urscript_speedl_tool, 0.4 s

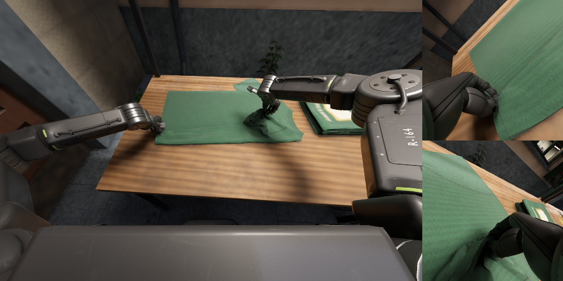R 267 502 512, -4 100 -4, 73 6 68, 0, tips 13 44 100, 19 49 106, 4 48 106, -10 41 102, -24 42 92. L -230 512 387, 0 99 -10, 1 -10 -99, 0, tips 14 -44 100, 20 -50 106, 3 -44 104, -10 -40 102, -23 -42 92. Base. Head 0 56. Camera 1362, 0 83 56, 100 0 0

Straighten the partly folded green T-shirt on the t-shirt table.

speedl(in_tool([-0.023, -0.003, 0.012, -0.04, -0.01, -0.19]), a=5) # right
rq_move(255) # right
set_thumb([0.000, 0.000, 0.000]) # right
set_index([0.000, 0.000, 0.000]) # right
set_middle([0.000, 0.000, 0.000]) # right
set_ring([0.000, 0.000, 0.000]) # right
set_little([0.000, 0.000, 0.000]) # right
speedl(in_tool([-0.001, 0.005, 0.003, 0.08, 0.00, -0.01]), a=5) # left
rq_move(255) # left
set_thumb([0.000, 0.000, 0.000]) # left
set_index([0.000, 0.000, 0.000]) # left
set_middle([0.000, 0.000, 0.000]) # left
set_ring([0.000, 0.000, 0.000]) # left
set_little([0.000, 0.000, 0.000]) # left
set_base([0.000, 0.000, 0.000])
set_head([0.00, 0.00])
